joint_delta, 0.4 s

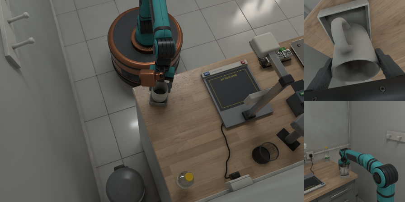R joints 12 -1 99 -7 59 16, 721 -164 87, 37 -18 -91, 44 90 0, 79. Camera 1198 -386 1208, -35 14 -92, 33 94 1

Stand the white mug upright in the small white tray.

R500501510499489501487
